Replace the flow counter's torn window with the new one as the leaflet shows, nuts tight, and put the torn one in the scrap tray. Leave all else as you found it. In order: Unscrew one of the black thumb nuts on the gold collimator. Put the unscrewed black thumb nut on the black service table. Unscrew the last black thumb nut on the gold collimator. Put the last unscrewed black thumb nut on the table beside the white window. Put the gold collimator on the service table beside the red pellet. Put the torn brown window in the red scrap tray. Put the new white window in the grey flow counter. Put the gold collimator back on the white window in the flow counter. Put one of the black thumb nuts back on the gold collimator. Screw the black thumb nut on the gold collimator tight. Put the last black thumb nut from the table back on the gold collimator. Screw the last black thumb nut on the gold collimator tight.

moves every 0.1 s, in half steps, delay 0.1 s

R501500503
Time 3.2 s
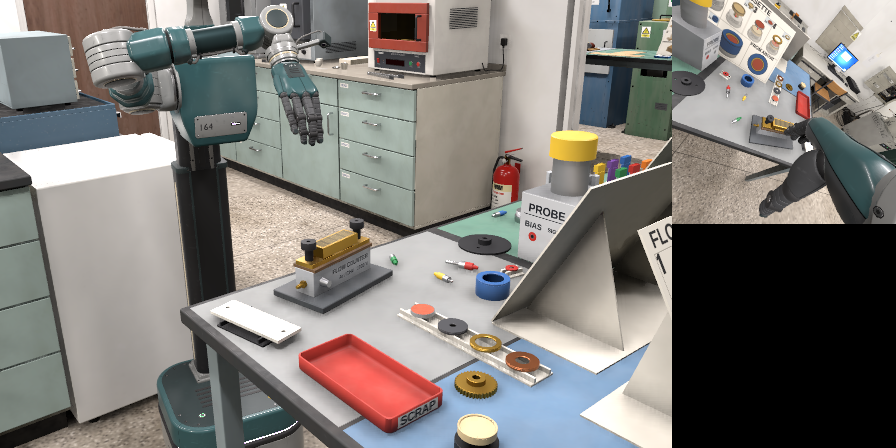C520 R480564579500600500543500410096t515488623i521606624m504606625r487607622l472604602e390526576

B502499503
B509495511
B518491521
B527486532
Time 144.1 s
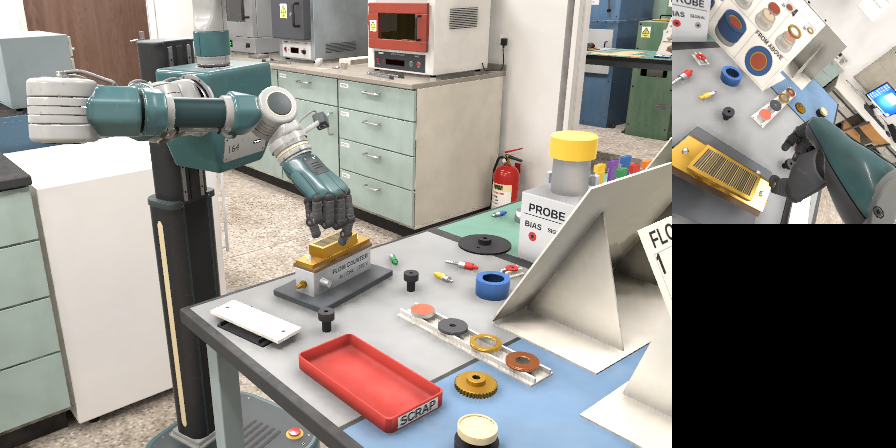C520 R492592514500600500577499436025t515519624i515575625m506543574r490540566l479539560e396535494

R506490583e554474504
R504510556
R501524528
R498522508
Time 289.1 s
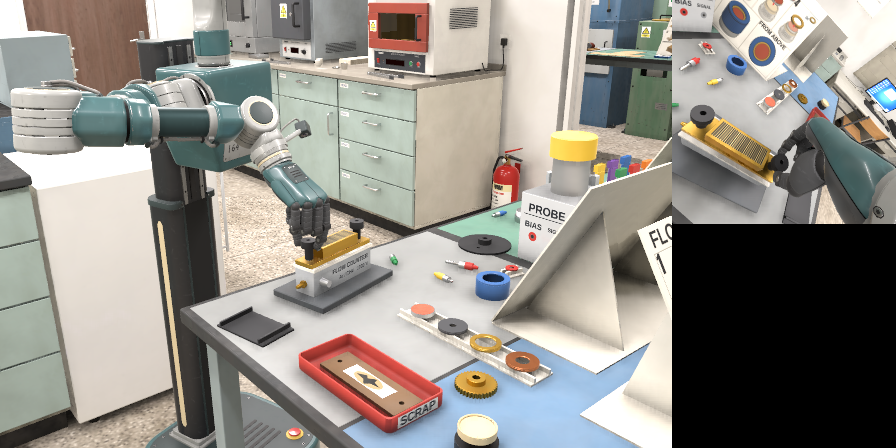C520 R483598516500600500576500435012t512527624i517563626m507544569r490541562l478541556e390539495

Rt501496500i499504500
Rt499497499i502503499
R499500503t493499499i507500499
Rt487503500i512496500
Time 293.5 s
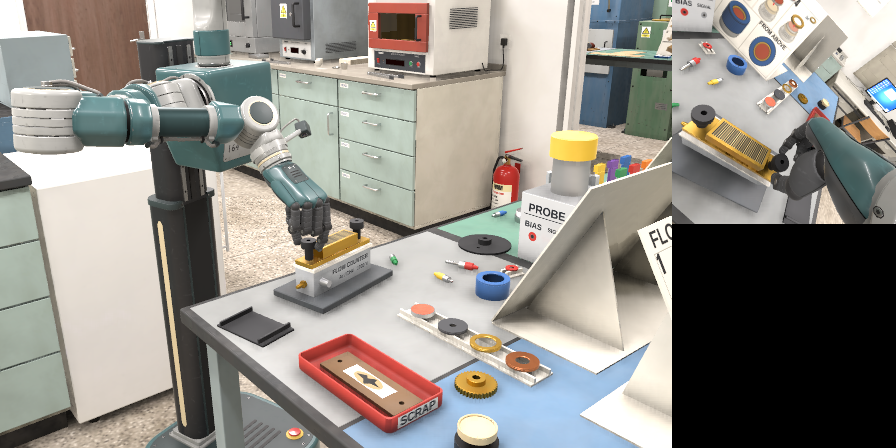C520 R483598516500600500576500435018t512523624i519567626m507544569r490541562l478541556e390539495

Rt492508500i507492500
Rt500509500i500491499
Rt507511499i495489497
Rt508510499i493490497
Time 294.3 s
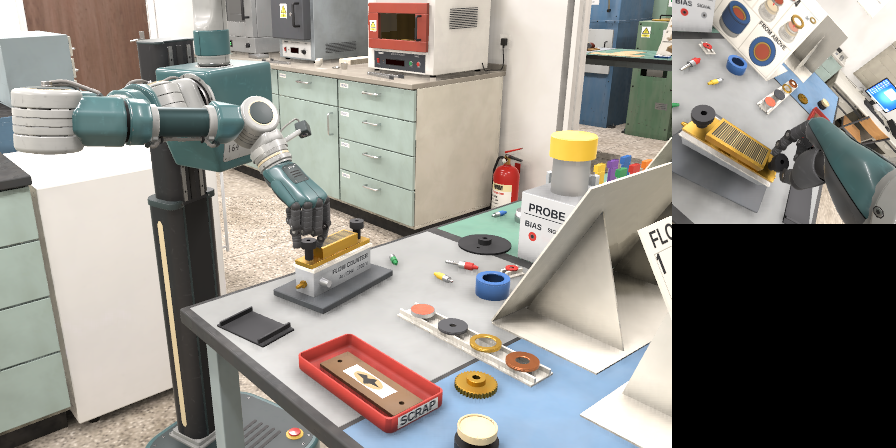C520 R483598516500600500576500435003t502532625i528558626m507544569r490541562l478541556e390539495

Rt511506498i493493496
Rt511507498i493493497
Rt511508498i495492497
Ri496491497
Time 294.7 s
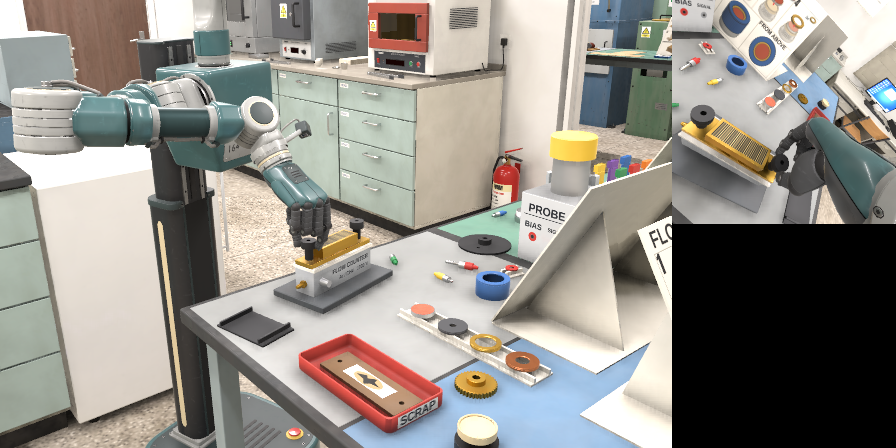C520 R483598516500600500576500435010t508528624i521562626m507544569r490541562l478541556e390539495

Rt508510497
Rt503498500i498501500
Rt501496500i499504500
Rt499496500i501504500
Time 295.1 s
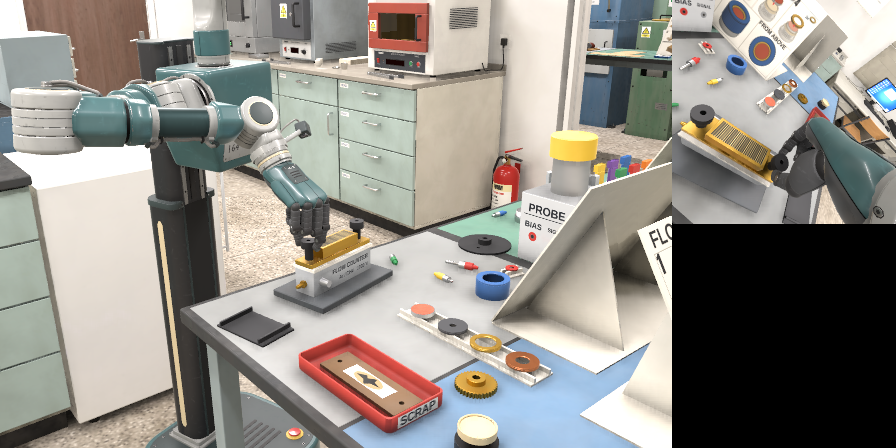C520 R483598516500600500576500435013t514526624i516563626m507544569r490541562l478541556e390539495

Rt494498499i506502499
Rt488502500i511498500
Rt486506500i514494500
Rt489508500i510492500
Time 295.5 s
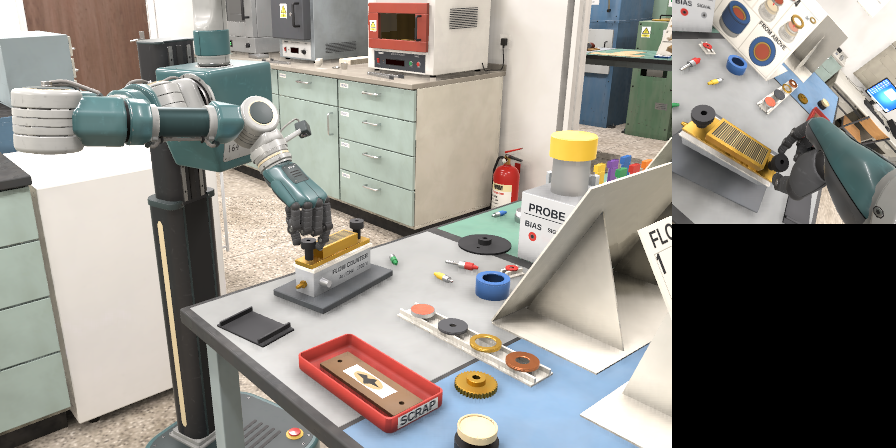C520 R483598516500600500576500435017t509523624i522566625m507544569r490541562l478541556e390539495

Rt497509499i503492499
Rt504510499i496490498
Rt508510499i493490497
Rt509506500i495492498
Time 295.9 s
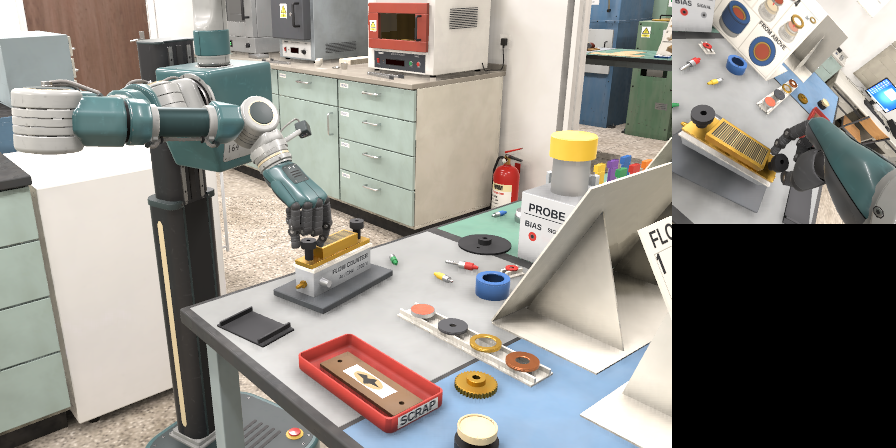C520 R483598516500600500576500435003t500533624i530557625m507544569r490541562l478541556e390539495

Ri496493498
Ri496493498
Rt508506499i495493497
Rt509506499i495493497
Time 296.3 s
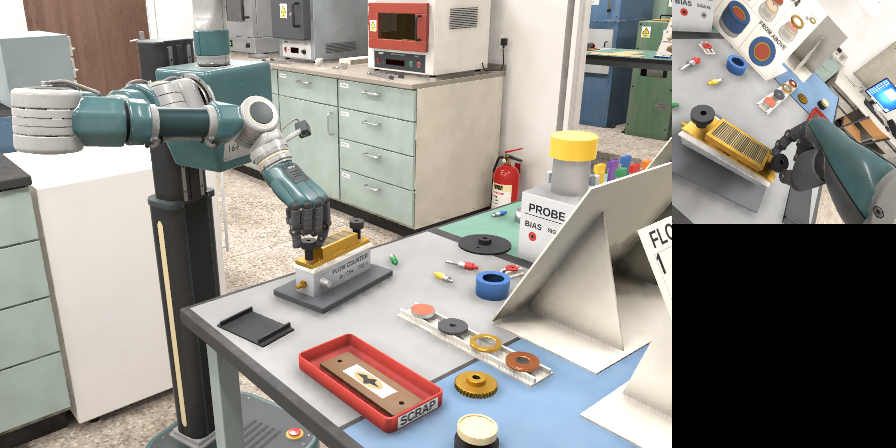C520 R483598516500600500576500435004t502532624i528558626m507544569r490541562l478541556e390539495

Rt509506499i495493497
Rt509507499i495493497
hold
Rt508508498
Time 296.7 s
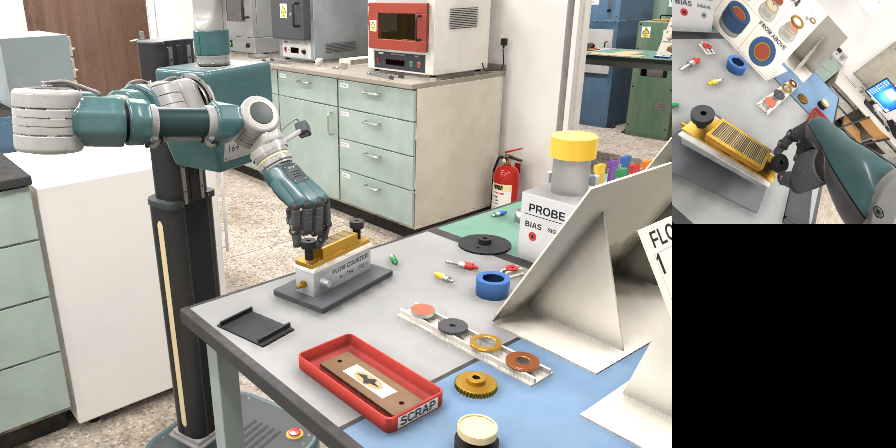C520 R483598516500600500576500435007t505530624i525560626m507544569r490541562l478541556e390539495

Rt501499499i500500499
Rt499497499i501503499
Rt498496500i502503500
Rt497498500i503502500
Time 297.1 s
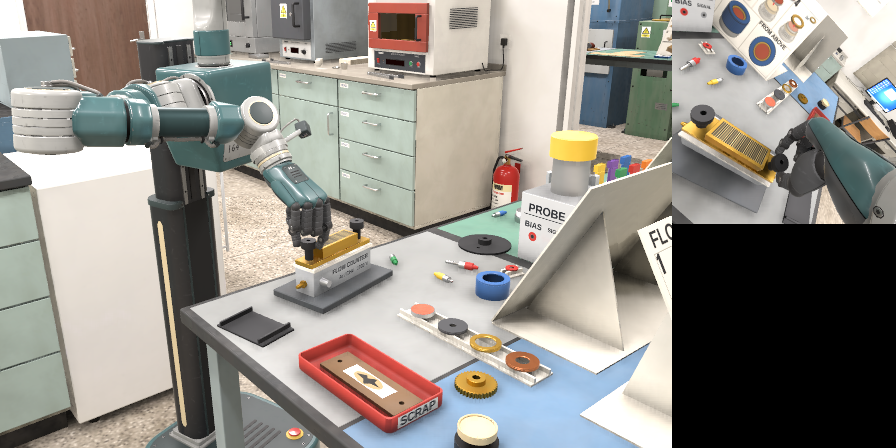C520 R483598516500600500576500435011t506527624i524563625m507544569r490541562l478541556e390539495

Rt495501500i505499500
Rt494504500i506496500
Rt494505500i505495500
Rt498506500i501494500
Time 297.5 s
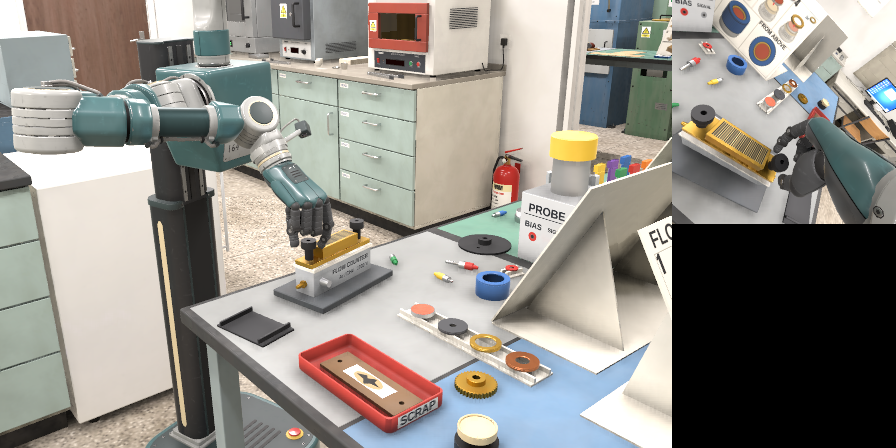C520 R483598516500600500576500435012t501527624i529563625m507544569r490541562l478541556e390539495

Rt504508500i497492499
Rt508510500i494490498
Rt509506500i494492498
hold
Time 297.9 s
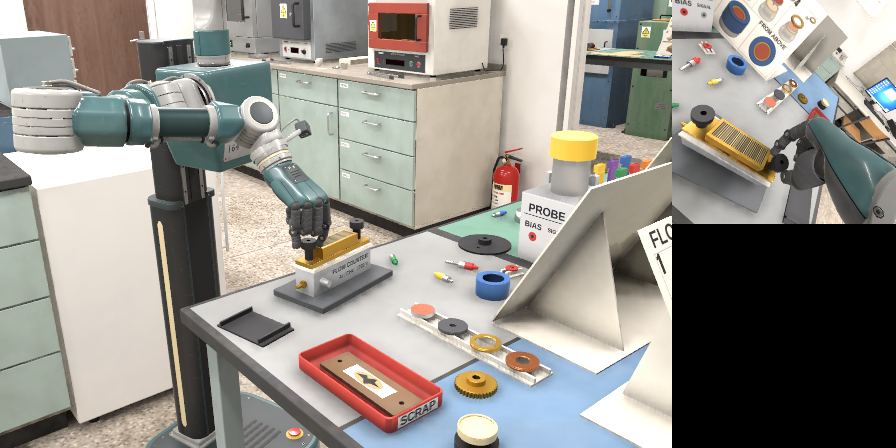C520 R483598516500600500576500435002t500533624i530557626m507544569r490541562l478541556e390539495

Rt508505500
R499500503i497493497
hold
hold
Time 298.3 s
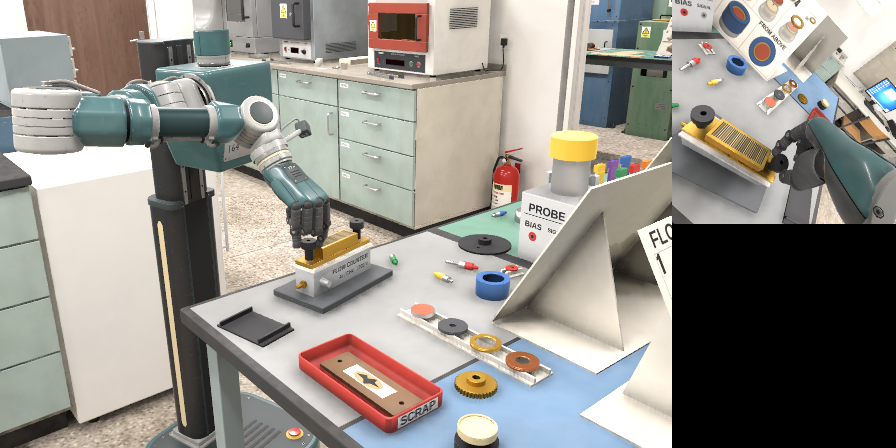C520 R483598516500600500576500435004t502532625i528558626m507544569r490541562l478541556e390539495

hold
Rt507506499i496492497
hold
Rt506509499i496491497
Rt502506499i498494498
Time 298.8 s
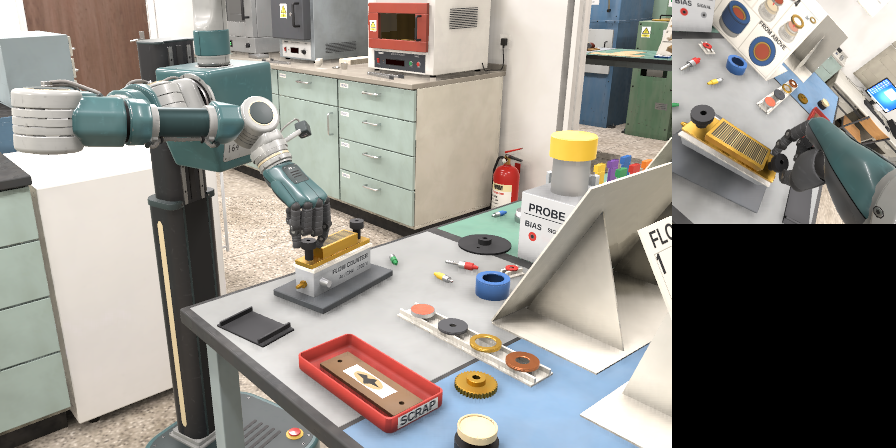C520 R483598516500600500576500435005t503532624i528558626m507544569r490541562l478541556e390539495

Rt498501500i502500500
Rt496498500i503502500
Rt499496500i501504500
Rt505493500i495506500
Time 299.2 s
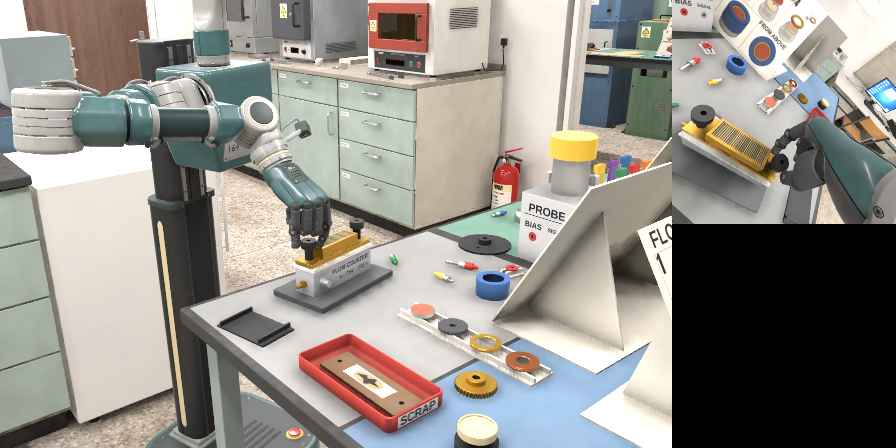C520 R483598516500600500576500435006t499531624i530559626m507544569r490541562l478541556e390539495

Rt511492500i489507500
Rt513494500i487505500
Rt499501500i501500500
Rt502501500i498502500m499499504r500500502l500499501
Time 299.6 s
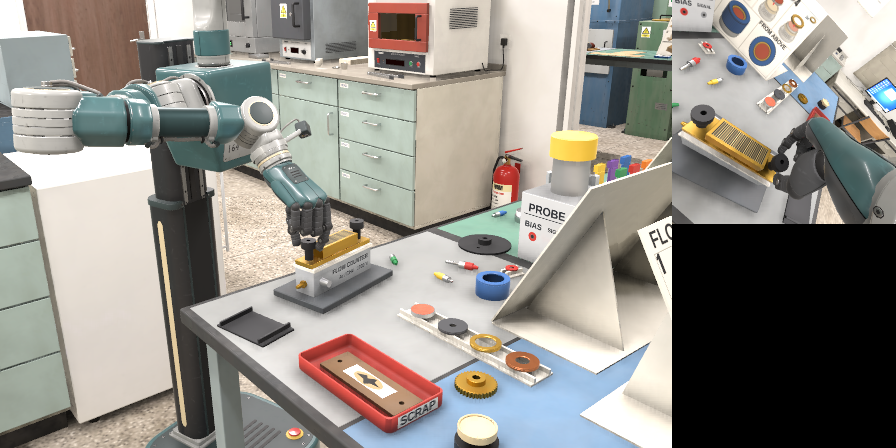C520 R483598516500600500576500435017t511523624i518567626m507544569r490541562l478541556e390539495

Rt505501500i497503500m499499505r500499503l501498503
Rt507503500i493502499r500499503l501499503
Rt504507500i496495500m500500502
Rt501506500i499494500l500500501
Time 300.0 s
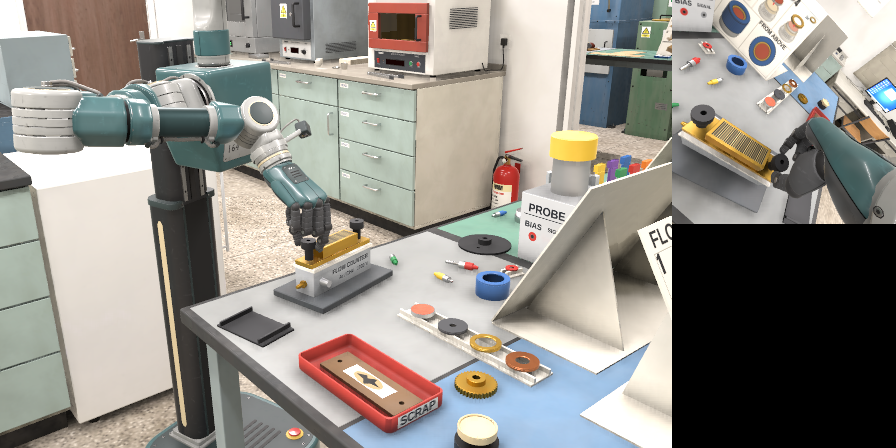C520 R483598516500600500576500435015t514525625i516568626m506543574r490540565l479539559e390539495

Rt501500500i500494500
Rt501504499
Rt501509498i501492498m500500499r500500499l500500499
Rt501513497i501490497m500500497r500500497l501500497
hold
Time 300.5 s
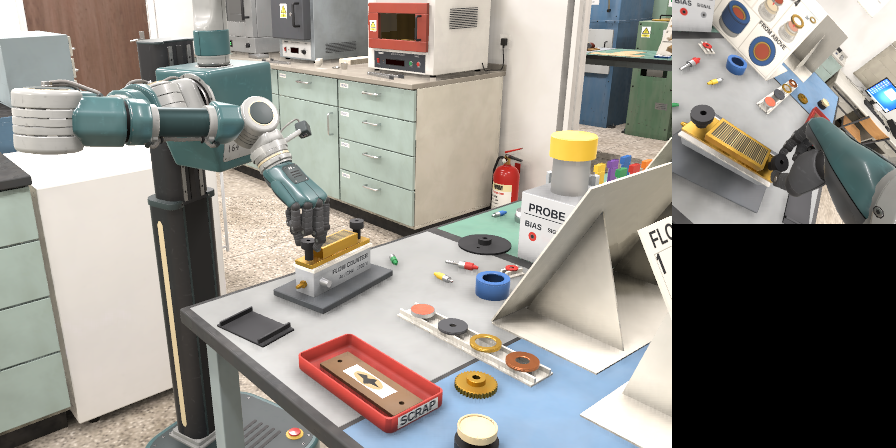C520 R483598516500600500576500435012t515526625i515564626m506543574r490540566l478539559e390539495

Rm500500497r500500497l501501497
Rm500500497r500500497l501501497
Rm500500497
Rm500500497r500500497l500500498
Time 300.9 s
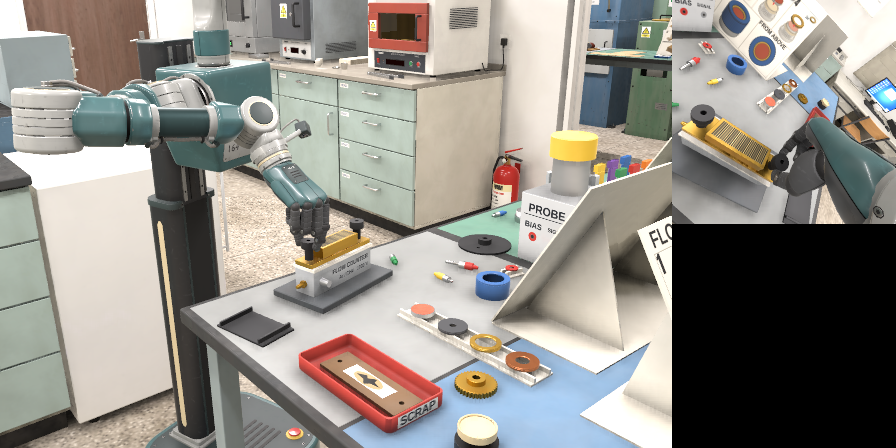C520 R483598516500600500576500435012t515527625i515564626m506544570r490540562l479540555e390539495

hold
Rm500500497r500501497l500500498
hold
Rm500500497l500501498
Rm500501497r500501499
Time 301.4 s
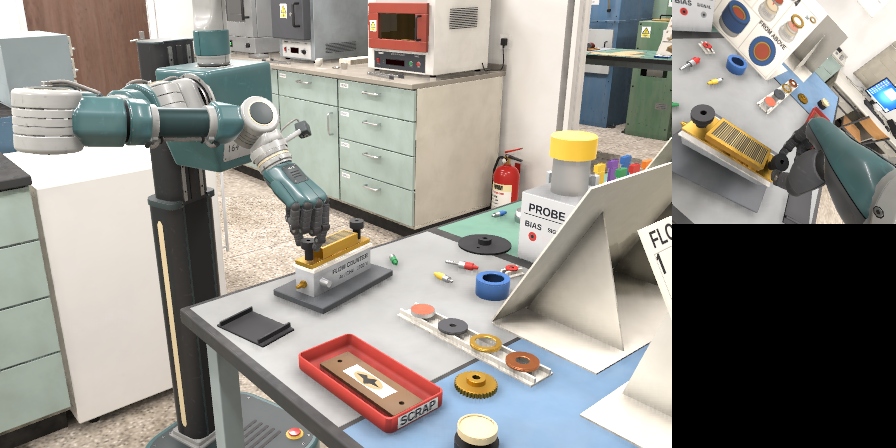C520 R483598516500600500576500435012t515527625i515564626m507544566r490541558l479540552e390539495

hold
hold
Rr499501499l500501500
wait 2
Rt501508498i501493498m500500501r500500501l500500501
Rt500498500i500502500m500500502r500499502l500499501
Rt499495500i500505500m500500503r500499503l501499502
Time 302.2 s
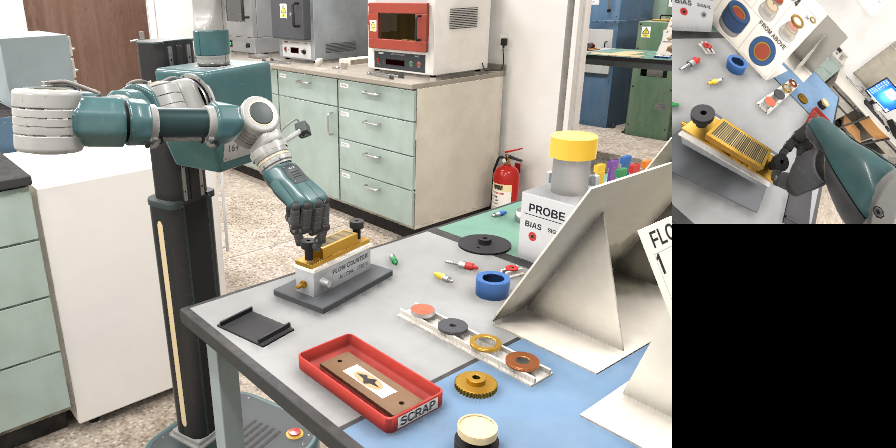C520 R483598516500600500576500435013t515527625i515564626m507545563r490542557l478542552e390539495

Rt495496500i504504500l501499502
Rt489500500i510500500m500500502r500500502
Rt485506500i514495500m500500502r500500502l500500502
Rt487508500i513492500
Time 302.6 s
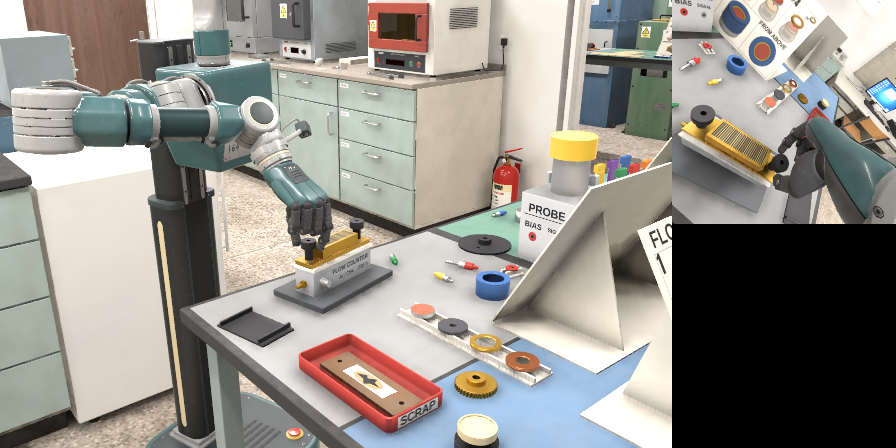C520 R483598516500600500576500435017t507523625i522567626m507545566r490541560l478540554e390539495

Rt495509500i506492500m500500502
Rt503510500i498491499r500500501
Rt509511499i494489497
Rt509507500i494492498l501500501
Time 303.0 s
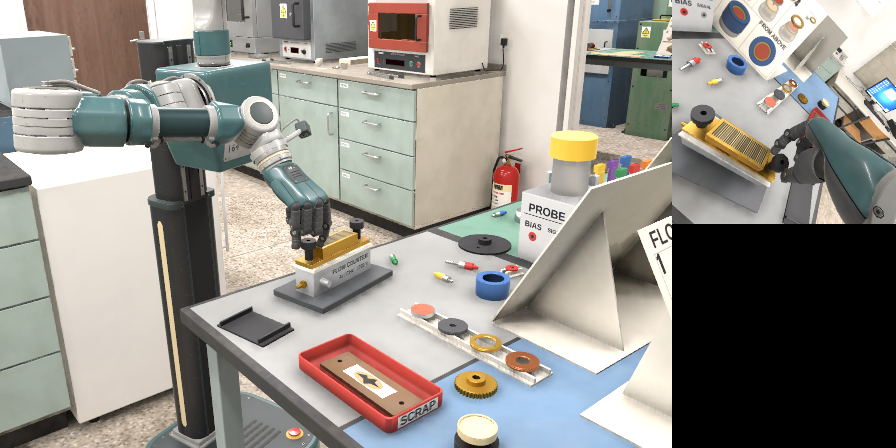C520 R483598516500600500576500435003t499533625i530557626m507545568r490541561l478541555e390539495

Rt509505500
Ri495494498m500500501r500500501
Rt510505499i495494497
Rt511505499i494494497
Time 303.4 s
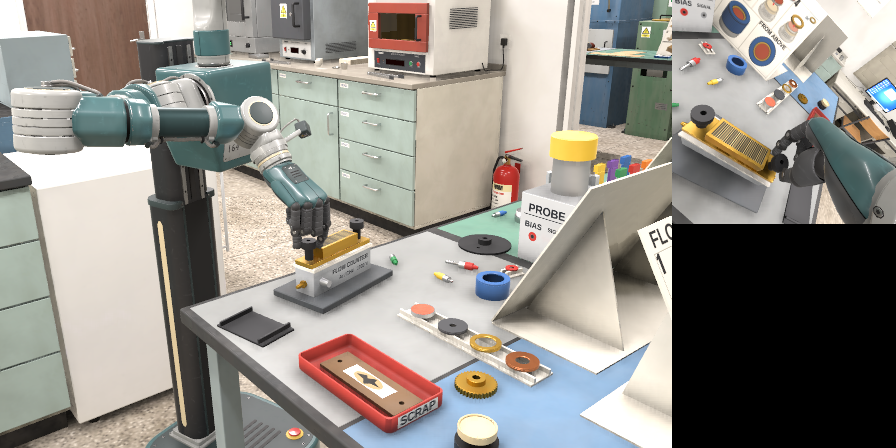C520 R483598516500600500576500435004t502532625i527558626m507545569r490541562l479540556e390539495

Rt511506498i493494497
Rt511507498i493493497
Rt511509497i495492497
Rt510510497i497492497
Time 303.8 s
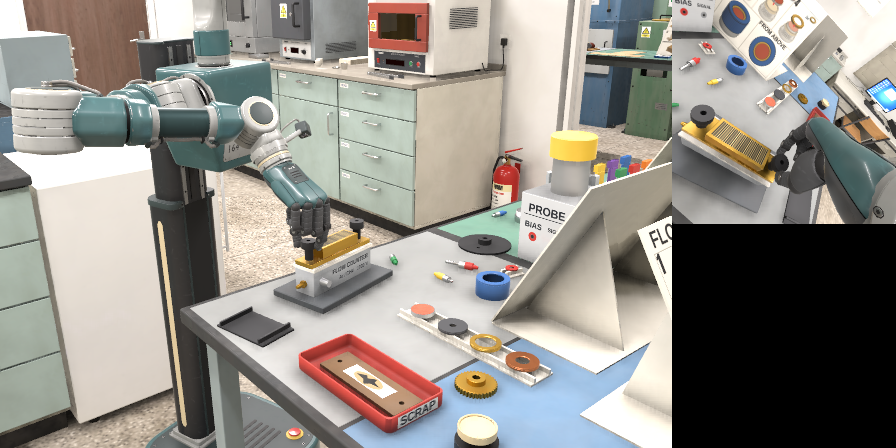C520 R483598516500600500576500435011t509528625i519562626m507545569r490541563l479540556e390539495

Rt505500500i497501500
Rt503497500i498503500
Rt502496500i499505500
Rt498497500i502504500
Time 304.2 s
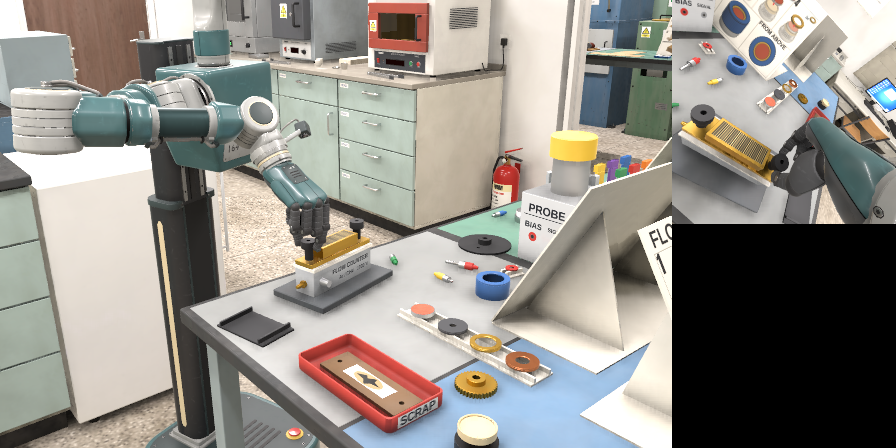C520 R483598516500600500576500435015t514525625i515565626m507545569r490541563l479540556e390539495

Rt492499500i508501500
Rt486504500i513496500
Rt486508500i514492500
Rt491509499i508492499
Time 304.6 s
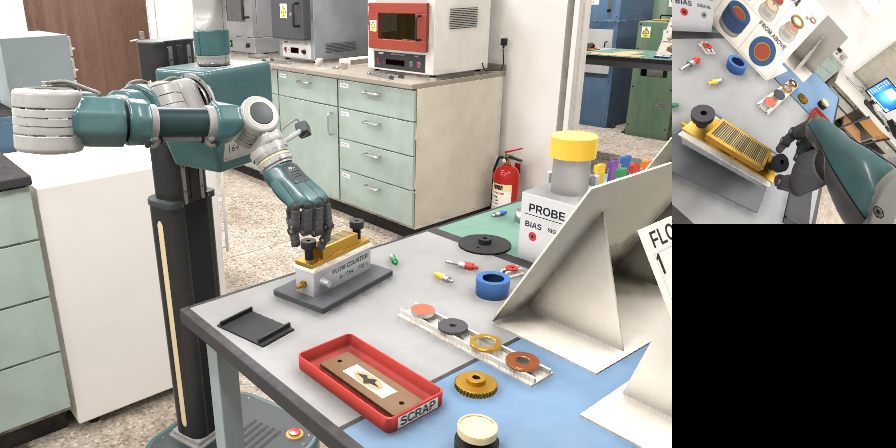C520 R483598516500600500576500435015t504525625i526566626m507545569r490541563l479540556e390539495

Rt500509500i501491499
Rt506510500i495490498
Rt508510499i493490497
Rt509506500i495494498
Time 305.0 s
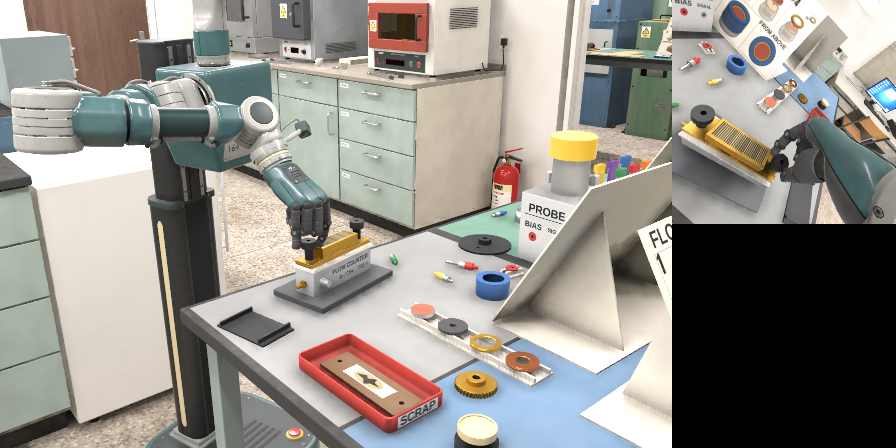C520 R483598516500600500576500435002t500533625i529557626m507545569r490541563l479540556e390539495

Ri495494498
Rt510505499i495494497
Rt510505498i494494497
Rt511506498i494494497
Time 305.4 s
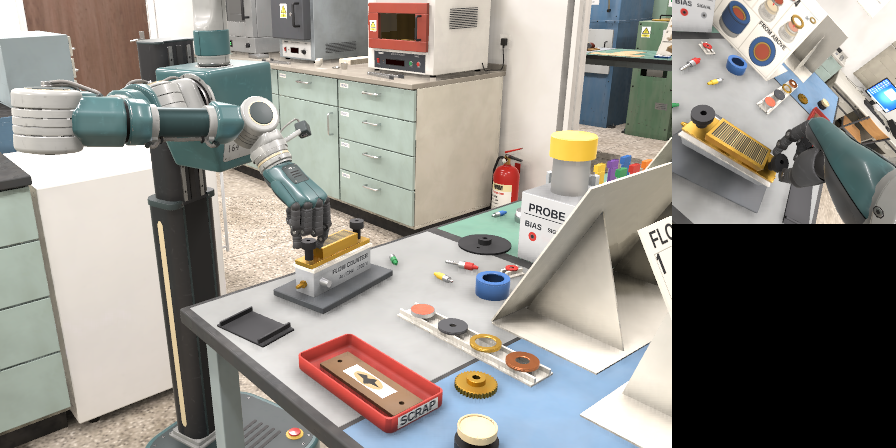C520 R483598516500600500576500435005t503531625i526559626m507545569r490541563l479540556e390539495

Rt511507498i494494497
Rt511508498i494493497
Rt510509498i495492498
hold
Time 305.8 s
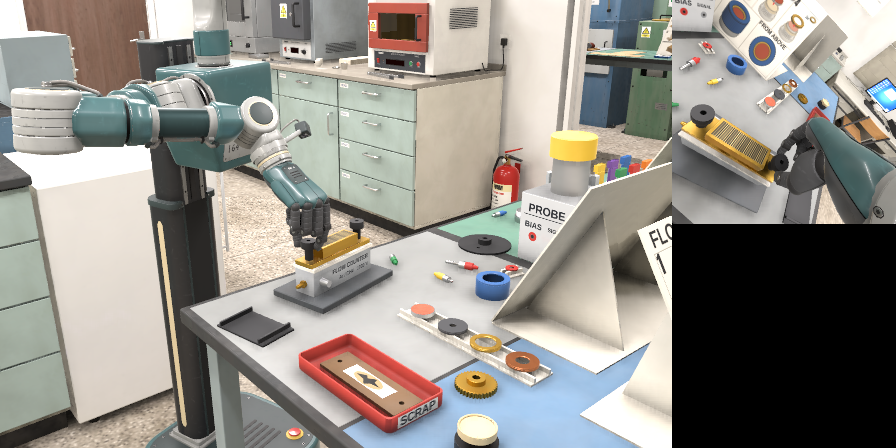C520 R483598516500600500576500435011t511527625i518563626m507545569r490541563l479540556e390539495

Rt503498500i498502500
Rt501496500i499505500
Rt500496500i500505500
Rt494498500i505503500
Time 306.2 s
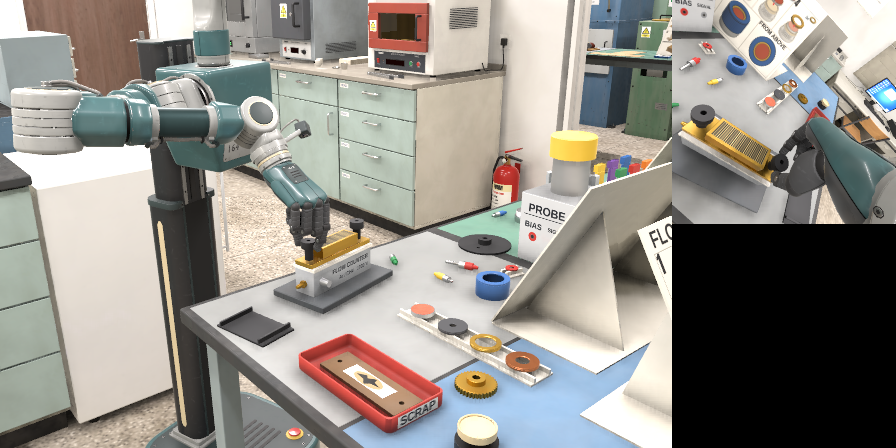C520 R483598516500600500576500435016t514524625i515566626m507545569r490541563l479540556e390539495

Rt488502500i511498500
Rt485506500i514494500
Rt489508499i511492499
Rt497509499i504492499
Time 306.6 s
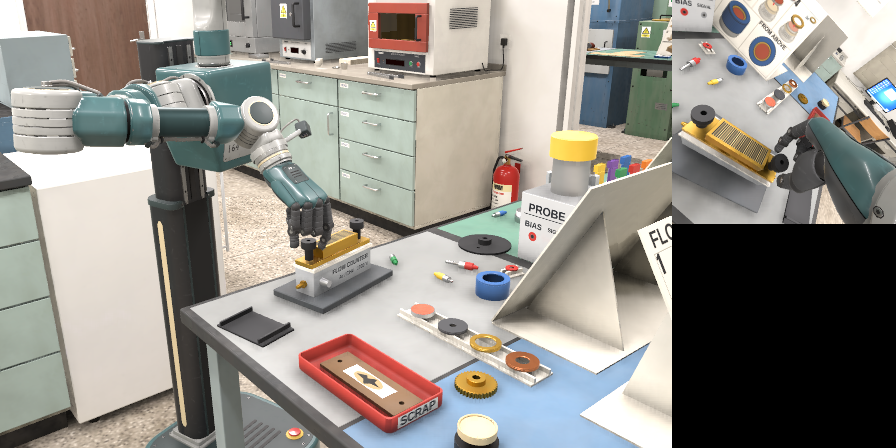C520 R483598516500600500576500435013t500526626i528564626m507545569r490541563l479540556e390539495

Rt504510499i497490498
Rt508510500i494489498
Rt509506500i495493498
Rt509505500
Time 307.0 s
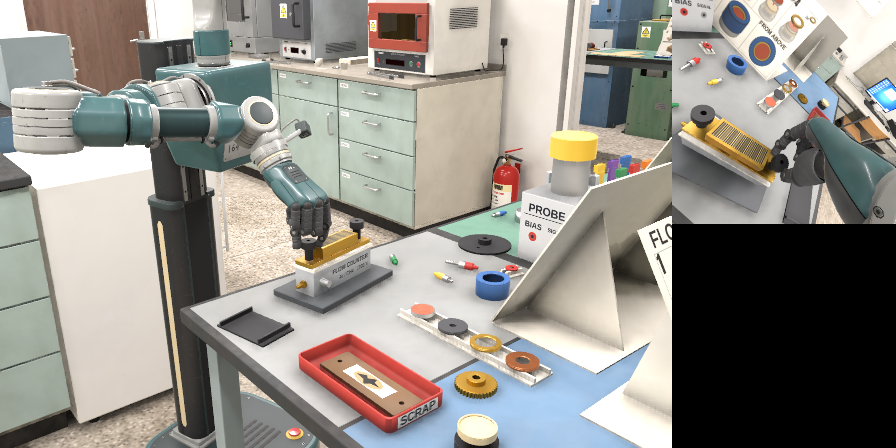C520 R483598516500600500576500435002t500533625i529557626m507545569r490541563l479540556e390539495

Ri495494498
Rt510505499i494494497
Rt510506498i493494497
Rt511506498i493494497
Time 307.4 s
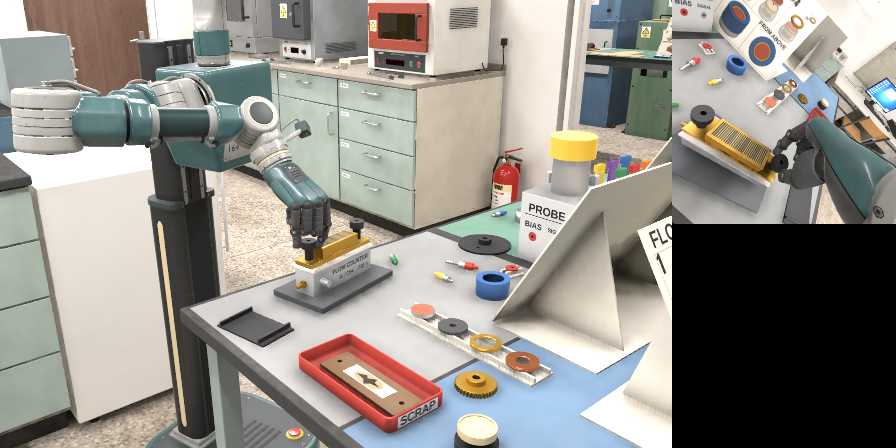C520 R483598516500600500576500435006t504531625i525560626m507545569r490541563l479540556e390539495

Rt511508498i494493497
Rt510509498i495492497
Rt509510498
Rt504499500i497501500
